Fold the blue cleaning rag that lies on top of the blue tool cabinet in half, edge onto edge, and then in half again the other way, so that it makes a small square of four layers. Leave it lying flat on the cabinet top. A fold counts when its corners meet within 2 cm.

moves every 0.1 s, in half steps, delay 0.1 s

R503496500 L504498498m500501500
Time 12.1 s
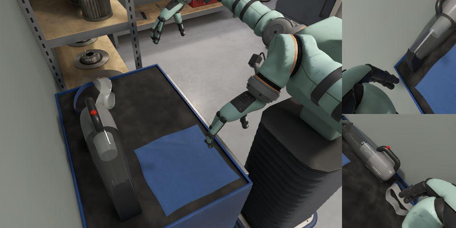C546 R494591434500600500410500456081t513490603i518589604m503590605e548578503 L527600338500600500590500544081t513510603i518411604m503410605e591565287

R502500494t500506501i500494501m500494500 L501500499t500494501i500506501m500506500
R503506484t500511501i500489501m500488500 L498504496t500489501i500511501m500512500
R502514467t500511501i500488501m500488500 L492514491t500489501i500512501m500512500
R500524446t500512500i500489500m500488500 L485526487t500488500i500511500m500512500
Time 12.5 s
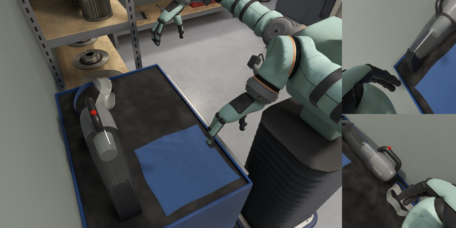C546 R494593431500600500410500456071t513497605i518580606m503582605e547579502 L526601337500600500590500544071t513503605i518420606m503419605e591566287

R497534428t500511500i500489500m500488500 L479538484t500489500i500511500m500512500
R496542417t500512500i500489500m500488500 L478544483t500488500i500511500m500512500
R496544414t500502500i500500499m500499500 L479546481t500498500i500500499m500501500
R499546414500498500500t501512499i500494499m500497499 L481548483500498500500t500487499i500507499m500503499
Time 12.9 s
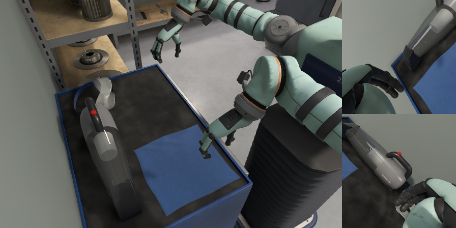C546 R492601415500600500410501456045t513510605i518567606m503568605e534586493 L521610334501600500590499544045t513490605i518433606m504433605e589572286

R499550416t500501500i500497500m500497500 L484548485t500499500i500503500m500503500
R498552418t500504500i500495500m500495500e456550432 L485550490t500496500i500505500m500505500
R498556421t500503500m500499500e463552430 L487552488t500494499i500504500m500502500
R498560424t501519496i500489498m500495499e470552431 L487552488t502478495i500513498m500506499
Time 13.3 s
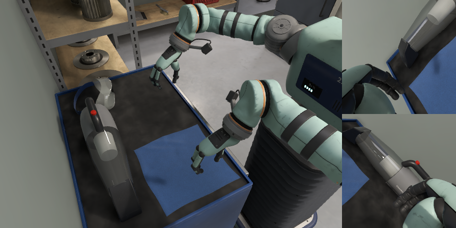C546 R491613397501600501410501456038t513514605i518564605m503565605e523595478 L516622331501600500590499545037t513485605i518436605m504436605e587580285

R498564426499498501500t500501500i500499500m500498500 L490552491t500495500i500503500m500502500
R497568431 L493554493t500506501i500497501m500500501
R499570441 L494552495501498501500t499512502i500493501m500498501
R500570455 L498548496m500499500
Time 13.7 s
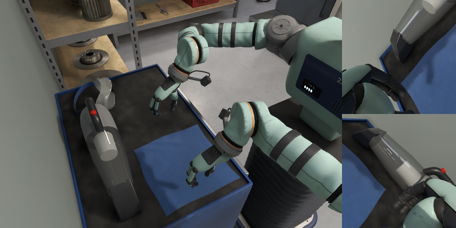C546 R490628381501600501411501455031t513519604i518562605m503563605e518606464 L513634329501600500589499545029t513479604i518439605m504437605e586589284

R501564469 L501540499
R500554482 L503532500
R502538491t500499500 L501522501
R503522497500498500500 L501512501
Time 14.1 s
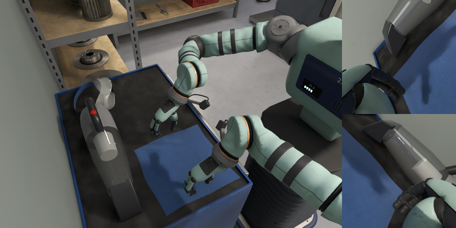C546 R489642375500600500411501455034t513516605i518563605m503563605e518615458 L513643329501600501589499545035t513484604i518437605m504437605e585595284

R503510500 L503504500
hold
R503498500
hold
hold
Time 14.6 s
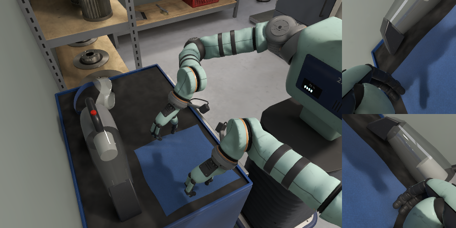C546 R490645374501600501411501454035t513515605i518563605m503563605e519617457 L513645329500600501589499545035t513484604i518437605m504437605e585596284

hold
hold
R504492501 L504494501
hold
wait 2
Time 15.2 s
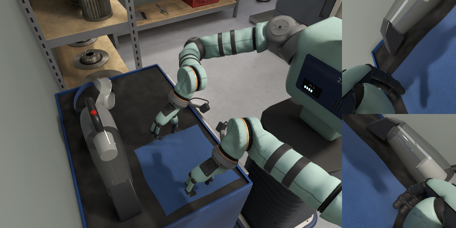C546 R490644374501600500411501454035t513515605i518563605m503563605e519617458 L513644329500600501589499545035t513484604i518437605m504437605e585596284

R503504500 L503504500
R503516500 L501516499
R501524499 L501524499
R503524500 L503524500
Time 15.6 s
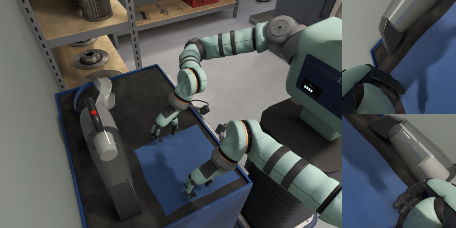C546 R490647374501600500411501454035t513515605i518563605m503563605e519618458 L513647329501600501589499545035t513484604i518437605m504437605e585597284

R503518500 L504520501
L504516501
L503512500
R503498500 L503510500
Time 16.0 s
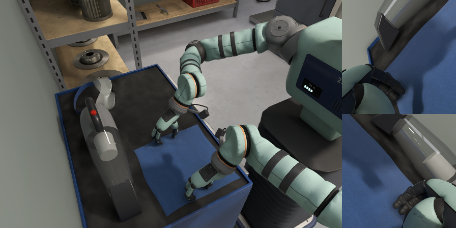C546 R490650374500600500411501454035t513515605i518563605m503563605e520621458 L513651329500600501589500545035t513484604i518437605m504437605e586600285

R500502500 L503508500
R499504499 L501506499
L503504500t500501500
Lm500499501
Rm500502501
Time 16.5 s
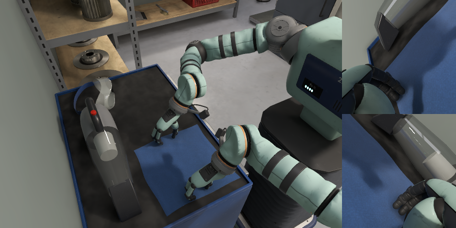C546 R490651374500600500411500454035t513515604i518562605m504562605e520621458 L513651329500600500589500545035t513484604i518436605m504437605e585600285

R501502501t500501500
Ri500501501 Lt500502500i500501500
Lt500502501
hold
Rt500505500i500495500m500496500 Lt500496500i500505500m500504500
Ri500494500m500495500 Lt500495500
Rt500505500i500493500m500495500 L501504499i500505500m500504500
R503504500t500505500i500493500m500495500 L501502499t500495500i500505500m500504500
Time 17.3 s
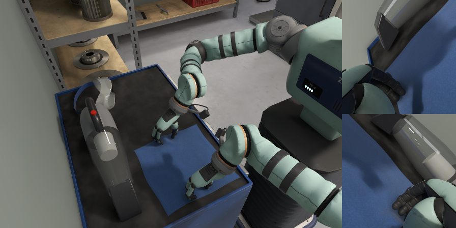C546 R490651374500600500411500454029t513518605i518560606m504560605e520621458 L513651329500600501589500545031t512483605i518440605m504440605e585600285

Ri500493500m500495500 Lt500495500i500505500m500504501
Rt500504500i500493500m500495500 Lt500495500i500505500m500504501
Rt500504500i500493500m500495500 L503504500t500495500i500505500m500504500
R501502501t500505500i500493500m500495500 Lt500495500i500505500m500505500
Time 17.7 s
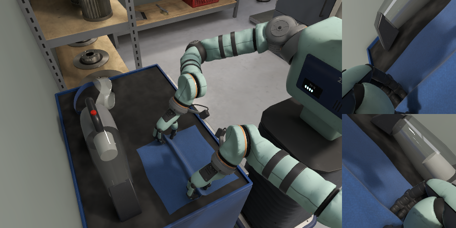C546 R490651374500600500411500454018t513523605i518552606m504554605e520621458 L513650329500600501589499545021t512478605i518445605m504445605e585600285

Rt500505500i500493499m500495500 Lt500495500i500505500m500505500
Rt500505500i500493499m500495500 Lt500495500i500505500m500504500
R503504500t500505500i500494499m500495500 Lt500494500i500505500m500504500
Rt500505500i500495499m500495500 L501502499t500494500i500505500m500504500
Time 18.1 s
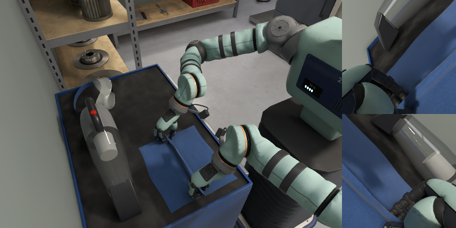C546 R490651374500600500411500454006t513527605i518544605m504548605e520621458 L513650329500600501589499545011t512473605i518451605m504450605e585600285

Rt500506500i500495499m500495500 Lt500494500i500506500m500504501
Rt500504500m500495500 L499504499t500494499i500506499m500504500
Rt500502499m500495500 Lt500493500i500506499m500505500
Rt501507498m500499499 Lt500497499i500506498m500505500
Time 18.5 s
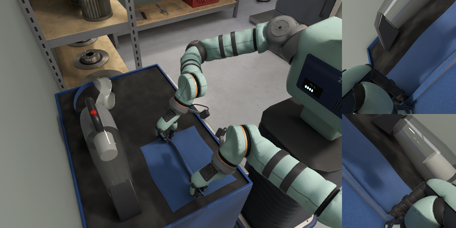C546 R490650374500600500411501454000t512529606i518541605m504542606e520621458 L513650329500600501589499545002t512469605i518456606m504455605e585600285

Rt501512497i499494498m500498499 Li500501500m500505500
Rt501516495i499492497m500498498 Lt501493498i499503499m500501499
Rt502517495m500497498 L503504500t501487497i499505498m500501498
Ri498491496 Lt502483495i499508497m500502498
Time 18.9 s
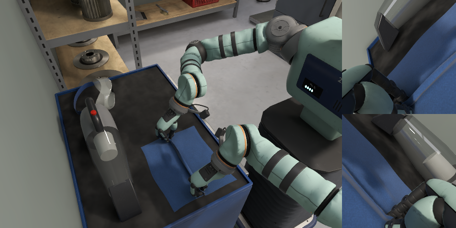C546 R490650374501600500411501454000t512530605i519540605m503541605e520621458 L513650329500600501589499545000t512470606i518457606m504459606e585600285

Lt502482494i499509496m500504498
Li499510496
R499504501
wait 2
R500496500 L501496499
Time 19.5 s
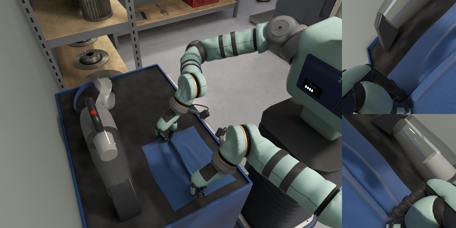C546 R490650374501600500411501454000t512530605i518540605m503541605e520621458 L513650329500600501589499545000t512467606i518456606m503457605e585600285

R500488500 L501488499
R501476501 L500478500
R504468501 L503470500
R506468500 L504468501
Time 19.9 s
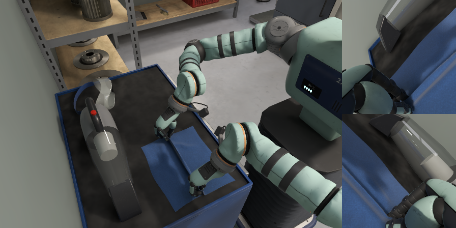C546 R490648374501600500411501454000t512530605i517540605m503541605e519620458 L513648329501600501589499545000t512467605i518456606m503457606e585599285

R504474501 L504474501
R503486500 L504486501
hold
hold
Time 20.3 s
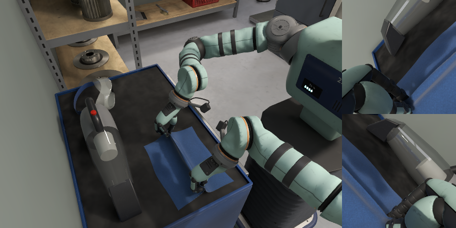C546 R490644374500600500411501454000t511531605i517540605m503541605e519617457 L513644329500600501589499545000t512467605i518456606m503457606e585596284

hold
R503496500
R503492500 L503492500
R500474500 L500474500
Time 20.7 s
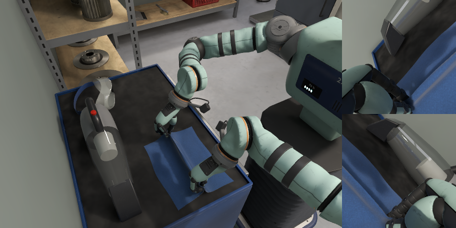C546 R490644374501600500411501454000t511530605i517540605m503541605e519617457 L513644329500600501589499545000t512467605i518456606m503457606e585596284

R496452499 L497454497
R487434494 L487434491
R475424486500502500500 L474422485499498499500
R462424480 L460426478
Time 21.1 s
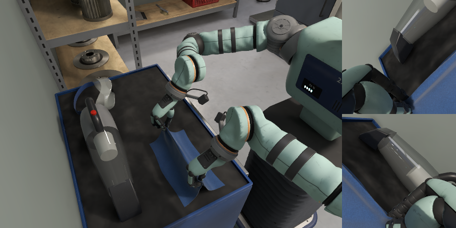C546 R487633373501600501411501454000t512531605i517540605m503541605e517611456 L510633328501600501589499545000t512467605i518456606m503457606e585591285

R453434477 L455436476
R459454480 L460456478
R471472485 L472472483
R487484494 L488486492
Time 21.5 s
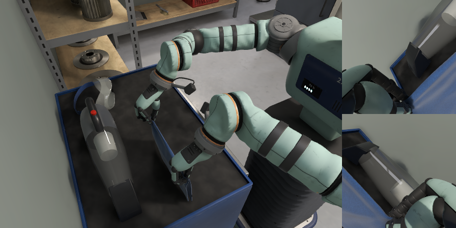C546 R478621368501600501411501455000t512531605i517540605m503541605e515603448 L501621323502600500589498546000t512467605i518456606m503457606e582585289

hold
L503496500499500501500
hold
hold
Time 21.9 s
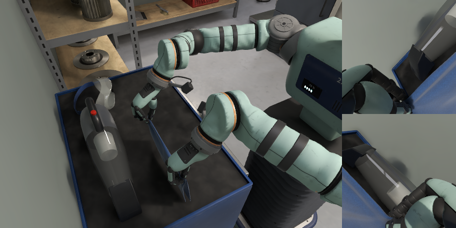C546 R477620368501600500411501455000t512531605i518540605m503541605e514602446 L500620322501600500589499546000t512467605i518456606m503457606e581584290

hold
R501500499
hold
L504498498
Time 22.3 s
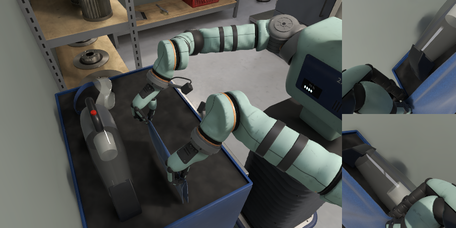C546 R476620368501600500411501455000t512531605i518540605m503541605e514603446 L499620322501600500589499546000t512467605i518456606m503457606e581584290

hold
hold
hold
hold
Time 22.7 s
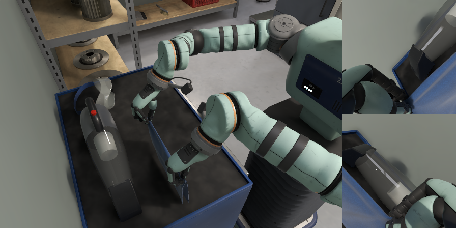C546 R477620368501600500411501455000t512531605i518540605m503541605e514603446 L500620322501600500589499546000t512467605i518456606m503457606e581585290

hold
hold
hold
hold
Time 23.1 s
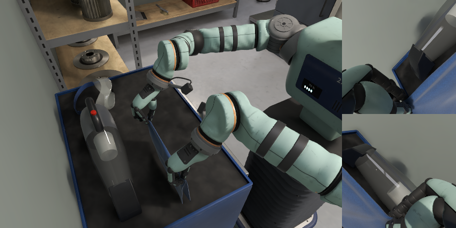C546 R477620368501600500411501455000t512531605i518540605m503541605e514603446 L500620322501600500589499546000t512467605i518456606m503457606e581585290

hold
R507502504499500501500 L507504504499500501500
R513510506498500506500 L515510508498500506500
R526520513495500512500 L528518511495500512500
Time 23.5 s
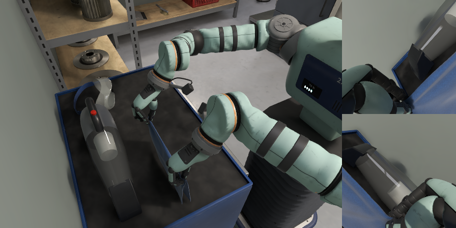C546 R477621368500600500411500455000t512531605i518540605m503541605e515603447 L500621323500600499589500546000t512467605i518456606m503457606e581585290

R541526520492500515500 L542526519492500515500
R555526528491500516500 L555528528491500516500
R564524533491500519500e517538553 L563526532491500519500
R566526534490500520500 L566526531490500520500
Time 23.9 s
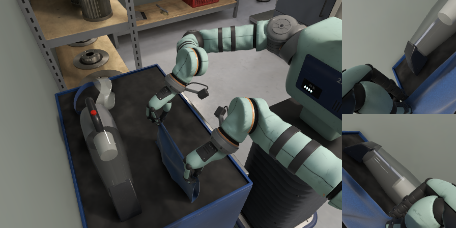C546 R486627373488599494412486456000t512530605i517540605m503541605e516609456 L509627327488599493588514546000t512467605i518456606m503457606e585587285

R564528533490500520500 L566526531488500519500
R563532532490500520500 L563532532488500519500
R561536530490500520500 L561538530488500519500
R555544528490500520500 L555544528488500519500
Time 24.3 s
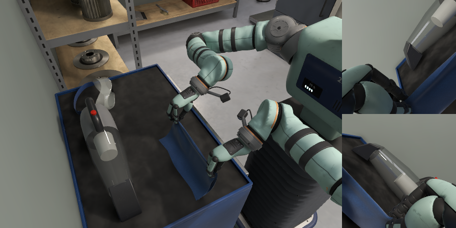C546 R499634380472595486415468457000t512530605i517540605m503541605e521617467 L523634334472595485584532543000t512467605i518456606m503457606e587590283

R548548524491498519500 L547548523491500519500
R535546518491498516500 L536546516493500517500
R523540510494500513500 L525540511494500513500e496558510
R514528505495500509500 L514530505495500509500e502552507
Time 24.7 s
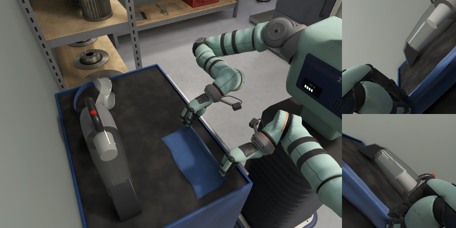C546 R508644384459589479421454460000t511530605i517540605m503540605e529627475 L531644338459589479579546541000t512467605i518456606m503457606e584599286

R509518502498500506500 L509518502e504538504
L506506500499500501500
L503500500
hold
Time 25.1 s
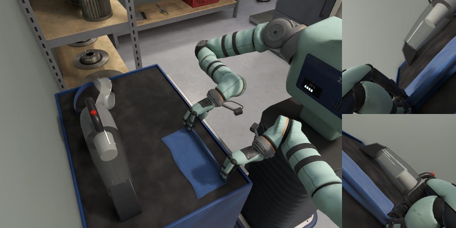C546 R509648384456587478423451461000t511530605i517540605m503540605e532631477 L532648339456587477577549540000t512467605i518456606m503457606e585608287

hold
Ri499492497 Lt501485495
R503498500t502508497i500499499m500504500 Lt501493497i499503498m500498499
Rt501495499i501515502m500514501 Lt500508499i499490500m500487500
Rt501485499i500521501m500518501 Lt500518499i499484500m500482500
Rt501483499i500523500m500519500 Lt500520500i500480500m501485500
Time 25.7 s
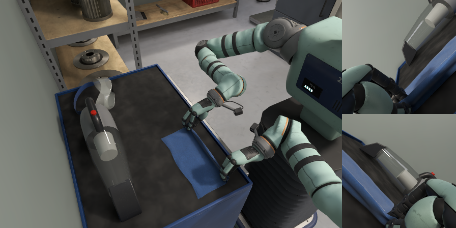C546 R509648384456587478422451461005t512529605i518545606m503548605e532631477 L532648339456587477577549540005t513468605i518452606m503450605e585608287

Rt500487500i500517499m500513500 Lt500514500i500487500m501489500
R503496500i500508499m500507500
Rt500495500i500502499 Lt500505500m500497500
Rt500495500 Lt500505500
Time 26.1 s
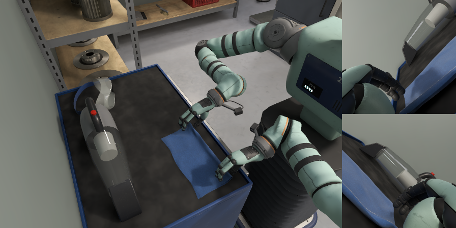C546 R509648385456587478422451461035t512517604i518564606m503564605e532631477 L532648339456587477577549540034t513482604i518436606m504436605e585608287

Rt500495500 Lt500506500
Rt500494501
Lt500506501
Lt500506501
R504496501500496500500t501494501 L504496501499504499500t500506501
R506492502503490500500t501493500 L506494502498508496500t500507501
R507484501507482498500 L507488504498516493500
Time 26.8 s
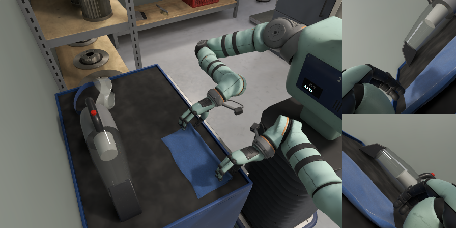C546 R509648385456587477423451460036t513516604i518564605m503564605e531630477 L532648339456587478578549539036t513484604i518436606m504436605e585607286

R508476497510474498500 L509480505497526492500t500505500
R508468485514464496500t499502500 L506472511497536489500t500500499
R503466476517456493500t499504500 L501468517496544483500t500497500
R496468465518450492500e479418503 L491468522495552482500t500496500e526424477
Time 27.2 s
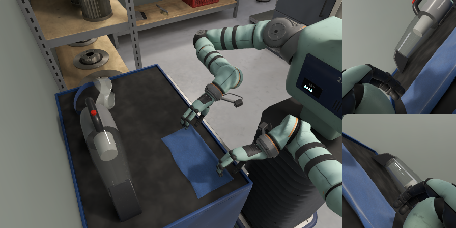C546 R511644383463590476432456442042t513510604i518564605m503564605e529619481 L533644341459590483587544522042t513490605i518436606m504436605e588598282

R490472457519444493500 L485470526495556479500e526430483
R486478453519442493500 L479474530495558479500e519444493
R484484451519442493500t500501500 L475480531495558479500
R486490450519442493500 L472490531495558479500
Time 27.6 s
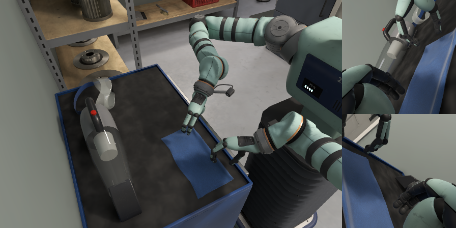C546 R509639375477595478460470414038t512514604i518564605m503564605e524604479 L530639347468595494594530482038t513486605i518436606m504436605e593583279

R484494449519444493500 L471498533496558478500
R484502449519444493500e471496424 L472504534496558478500
R488508450519442493500 L474508533495556479500
R492512455519446493500 L475510528495552482500
